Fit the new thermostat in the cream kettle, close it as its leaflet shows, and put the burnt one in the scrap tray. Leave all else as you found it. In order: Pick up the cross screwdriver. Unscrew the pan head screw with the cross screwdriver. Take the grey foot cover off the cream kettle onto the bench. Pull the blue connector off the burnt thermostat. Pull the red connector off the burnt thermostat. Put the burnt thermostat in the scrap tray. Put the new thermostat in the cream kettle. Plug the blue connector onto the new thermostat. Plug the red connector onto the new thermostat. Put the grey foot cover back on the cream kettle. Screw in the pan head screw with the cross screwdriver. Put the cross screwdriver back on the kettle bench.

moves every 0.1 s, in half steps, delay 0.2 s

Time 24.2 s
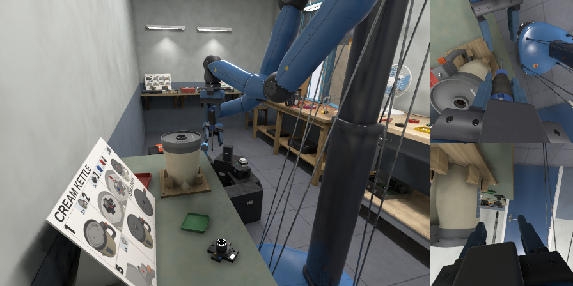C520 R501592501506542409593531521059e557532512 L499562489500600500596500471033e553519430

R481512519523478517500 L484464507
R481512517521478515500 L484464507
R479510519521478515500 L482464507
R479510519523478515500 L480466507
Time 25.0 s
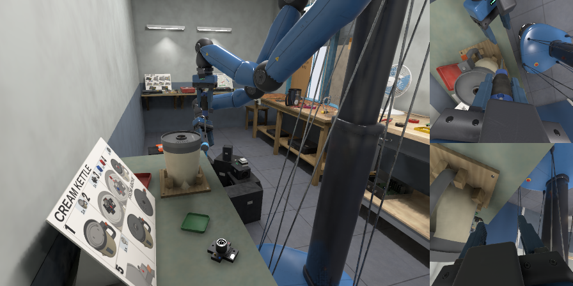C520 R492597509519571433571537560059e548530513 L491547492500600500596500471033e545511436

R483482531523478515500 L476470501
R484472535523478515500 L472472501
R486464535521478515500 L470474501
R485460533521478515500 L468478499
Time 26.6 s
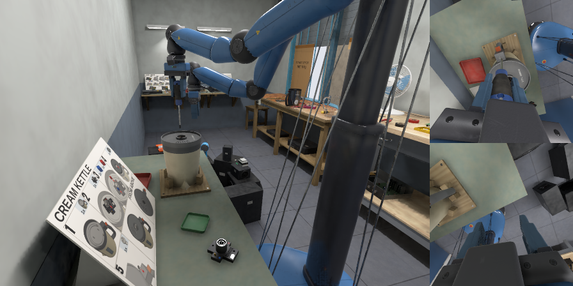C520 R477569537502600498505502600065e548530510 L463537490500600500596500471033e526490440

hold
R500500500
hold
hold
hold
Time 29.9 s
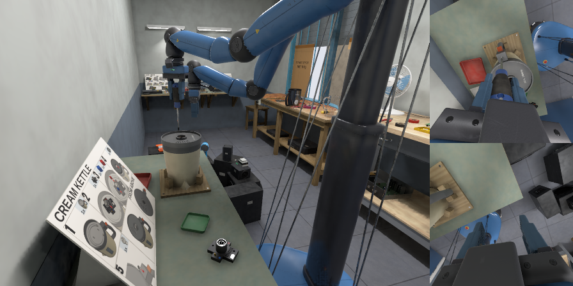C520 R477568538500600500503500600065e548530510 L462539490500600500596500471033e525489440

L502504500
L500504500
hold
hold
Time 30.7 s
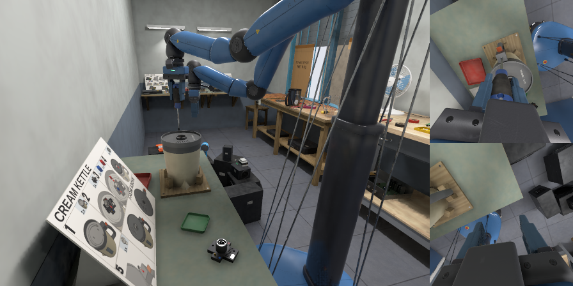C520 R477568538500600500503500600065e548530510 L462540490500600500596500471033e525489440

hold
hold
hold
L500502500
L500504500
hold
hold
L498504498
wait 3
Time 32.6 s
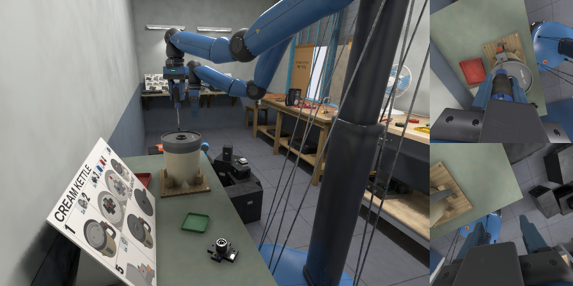C520 R477568538500600500503500600065e548530510 L462540490500600500596500471033e525489440

hold
L500502498
hold
L498504500
hold
L498502500
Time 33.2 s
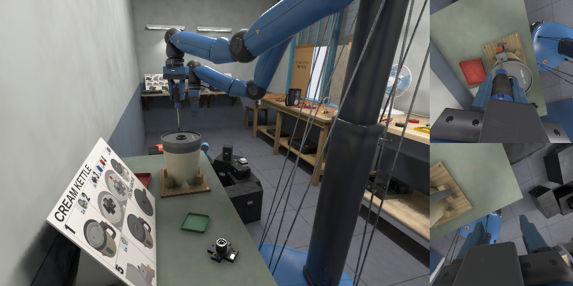C520 R477568538500600500503500600065e548530510 L462540490500600500596500471033e525490440

hold
L498504500
hold
L500502500
hold
L500504500
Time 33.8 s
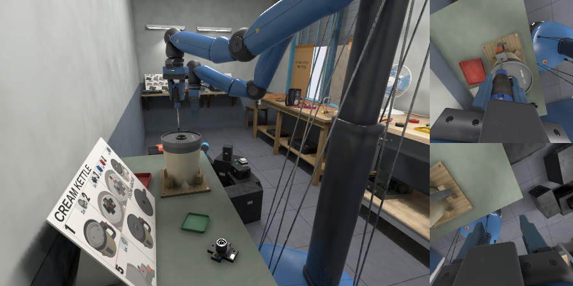C520 R477568538500600500503500600065e548530510 L462540490501600500596500471033e525489440

hold
L502502500
hold
L500504500
hold
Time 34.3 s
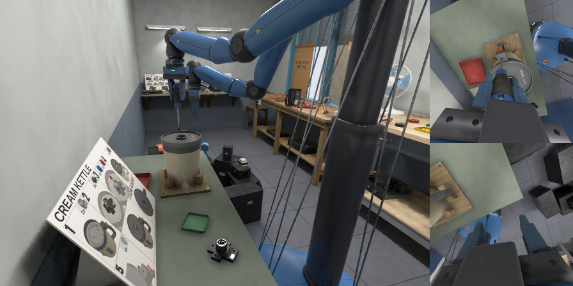C520 R477568538500600500503500600065e548530510 L462540490500600500596500471033e526490440

hold
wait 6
L500498500
L500496500
L500494500
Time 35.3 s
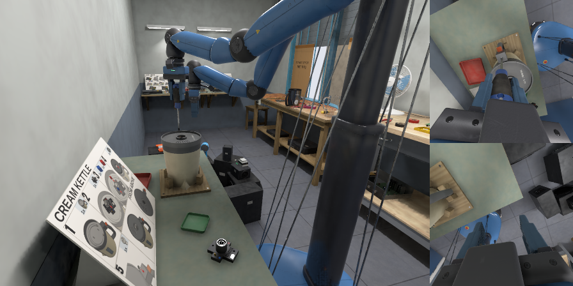C520 R477568538500600500503500600065e548530510 L462540490500600500596500471033e526489440

L500494500
L500494500
hold
hold
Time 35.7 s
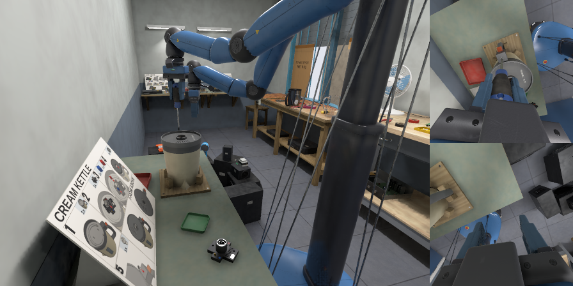C520 R477568538500600500503500600065e548530510 L462539490500600500596500471033e526489440

hold
hold
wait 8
L502498498
hold
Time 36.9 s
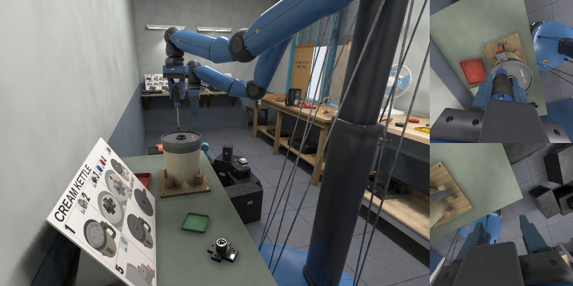C520 R477568538500600500503500600065e548530510 L462539490500600500596500471033e525489440

hold
hold
L500500500
hold
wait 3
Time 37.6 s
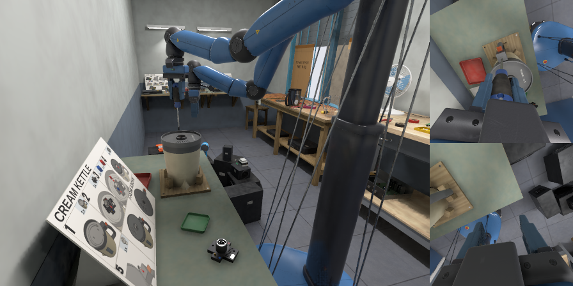C520 R477568538500600500503500600065e548530510 L462539490500600500596500471033e525489440

L502502500
L500504500
L500506500
L500504500
L500506498
hold
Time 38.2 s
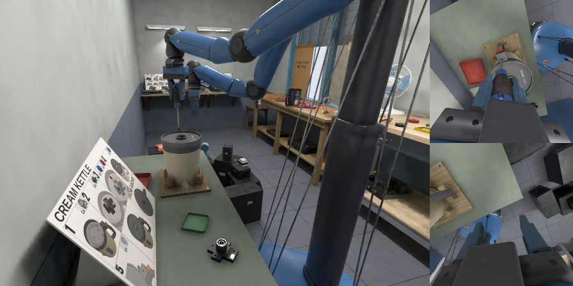C520 R477568538500600500503500600065e548530510 L462540490500600500596500471033e525489440

hold
L500500500
hold
hold
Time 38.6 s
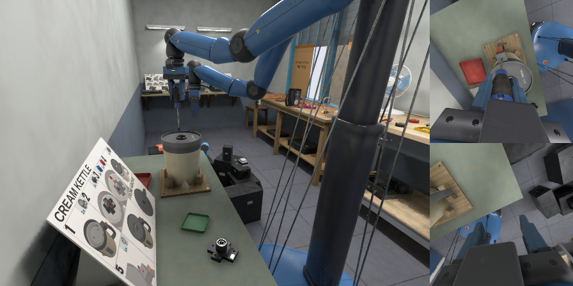C520 R477568538500600500503500600065e548530510 L462540490500600500596500471033e525489440

hold
hold
L502498500
hold
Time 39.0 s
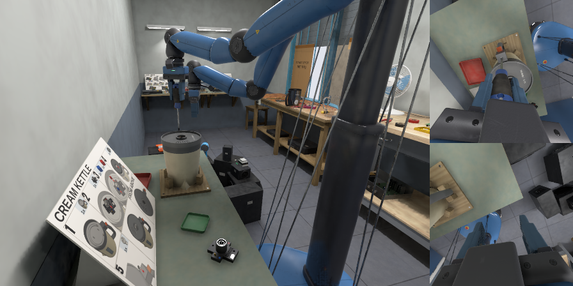C520 R477568538500600500503500600065e548530510 L462540490500600500596500471033e525489440

hold
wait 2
L500500500
L500502500
L502504500
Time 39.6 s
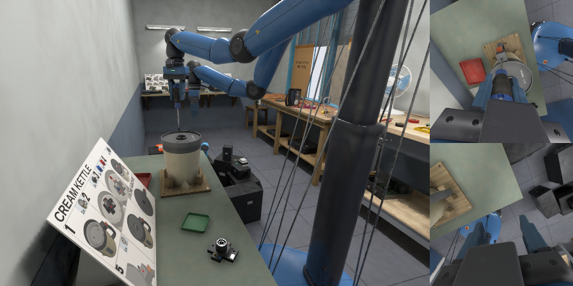C520 R477568538500600500503500600065e548530510 L462540490500600500596500471033e526490440

hold
L498504500500496498500
L498504500500490498500
L500504500500486500500
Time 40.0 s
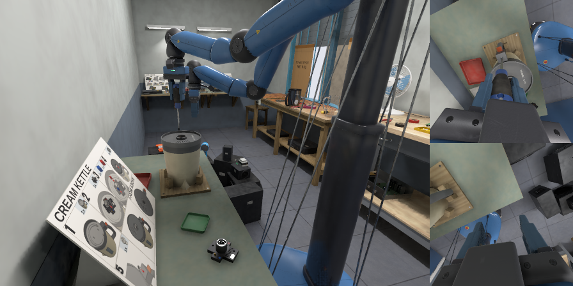C520 R477568538500600500503500600065e548530510 L463540490500600500596500471033e526490440

L500504500500484500500
L500504500500484500500
L500504500500484500500
L500504500500484500500
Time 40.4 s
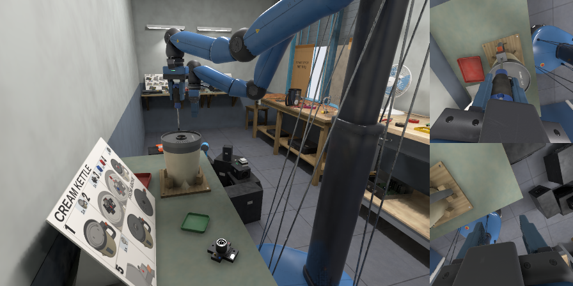C520 R477568538500600500503500600065e548530510 L462540490500600500598500480033e525489440

L500504500500484500500
L500504500500484500500
L500502500500484500500
L500502500500484500500
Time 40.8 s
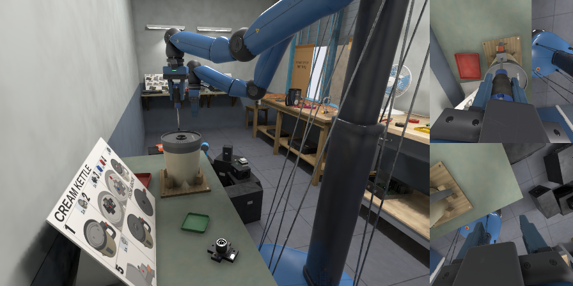C520 R477568538500600500503500600065e548530510 L462540490500600500600500492033e525489440

L500502500500482500500
L500502500500482500500
L500502500500484500500
L500502500500484500500
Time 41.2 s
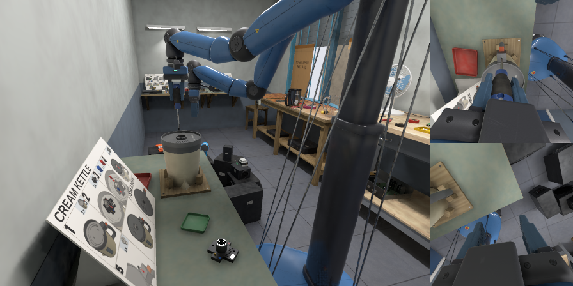C520 R477568538500600500503500600065e548530510 L462540490501600500600499505033e525489440

L500502500500484500500
L500504496502484500500
L500504496502484500500
L500500500500502500500
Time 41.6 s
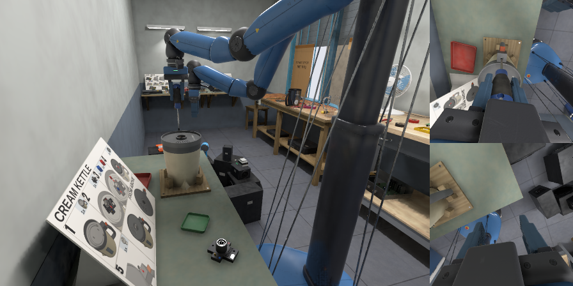C520 R477568538500600500503500600065e548530510 L462540489501600500599500517033e525488441

hold
hold
hold
hold
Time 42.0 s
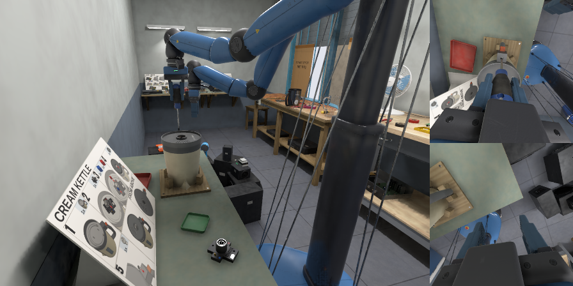C520 R477568538500600500503500600065e548530510 L462540489500600500598500519033e525489440

hold
hold
L500502500
L500504500
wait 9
L500506500
L500508500
hold
L500508500500498500500
L500510500500486500500
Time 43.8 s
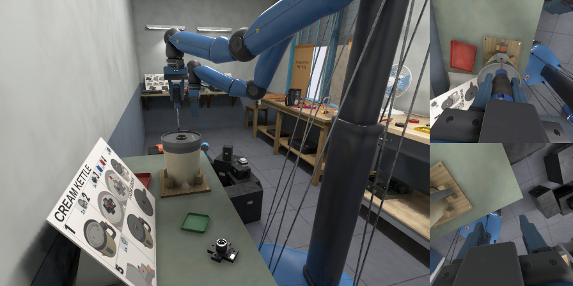C520 R477568538500600500503500600065e548530510 L462540489500600500598500519033e525489440

L502510500500472500500
L502508498500466500500
L498508500498464498500
L500510500498462498500
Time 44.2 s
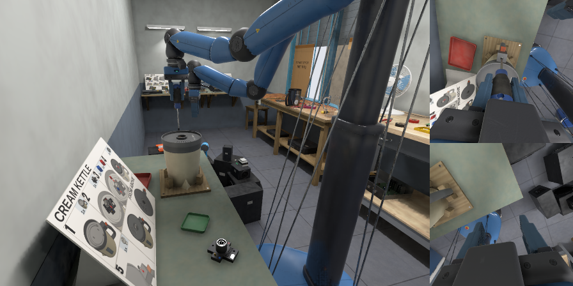C520 R477568538500600500503500600065e548530510 L462540489500600501596500528033e525489440

L502510498500462500500
L502510498500464500500
L500510498500464498500
L500510498500464498500
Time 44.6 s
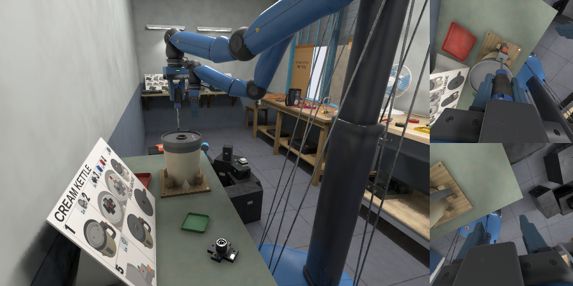C520 R477568538500600500503500600065e548530510 L462540489500600500585500553033e525489440

R498500500 L502510498500464500500
L502510498500464500500
L500510498500464498500
L500508498500466498500
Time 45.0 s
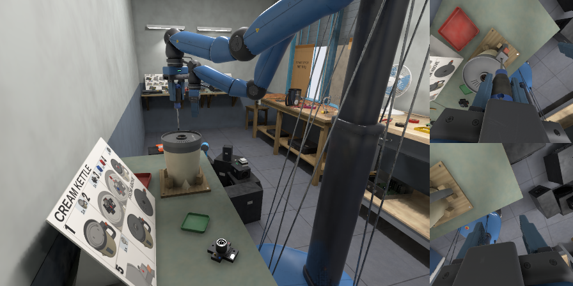C520 R477568538500600500503500600065e548530510 L462540489500600500568500573033e525489440

L502510498500466500500
L502510500500464500500
L498510502498464498500
L498510502498464498500
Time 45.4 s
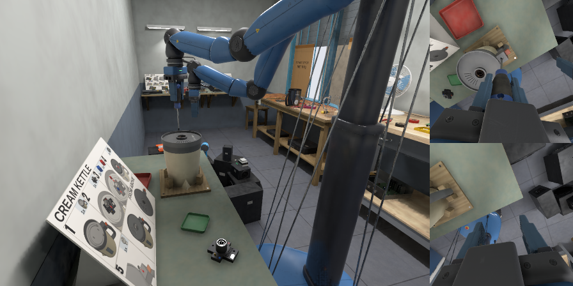C520 R477568538500600500502500600065e548530510 L462540489500600501547500588033e525489440

L502510500500464500500
L502510498500464500500
L502510498500466500500
L502510498500466500500
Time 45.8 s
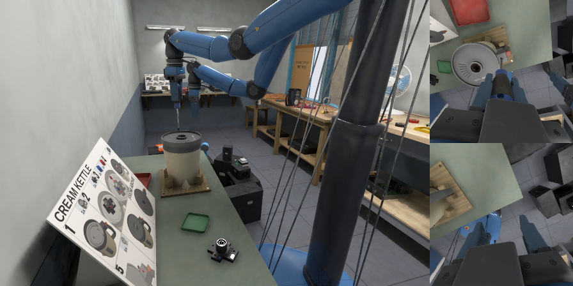C520 R477568538500600500503500600065e548530510 L463540489500600500521500598033e525488441

L502510498500464500500
L500510498500464498500
L498510500500464498500
L502510500500464500500
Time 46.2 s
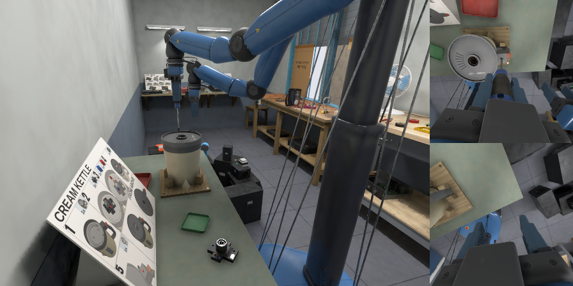C520 R477568538500600500503500600065e548530510 L463540489499600500495500600033e525489440

L502510498500466500500
L502510498500466500500
L498510498500464498500
L498510498500464498500
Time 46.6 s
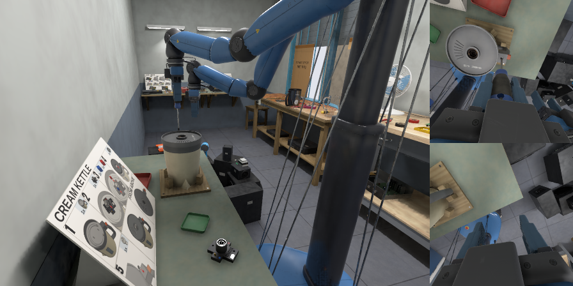C520 R477568538500600500503500600065e548530510 L463540489499600500470500595033e525489440

L502510498500464500500
L500510502498464500500
L500510502498464500500
L502510498500466500500
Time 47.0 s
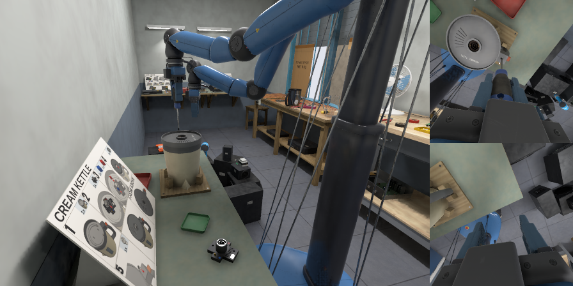C520 R477568538500600500503500600065e548530510 L463540489500600501446499584033e525489440

L500510498500466500500
L498510498500464498500
L502510498500464500500
L500510498500464500500
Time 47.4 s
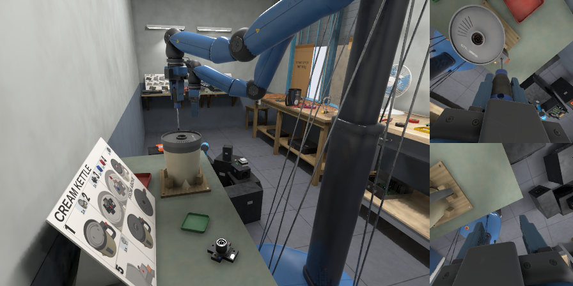C520 R477568538500600500503500600065e548530510 L463540489500600500426500567033e525489440

L500510498500464500500
L500510498500464500500
L500510498500466500500
L500510502498466500500
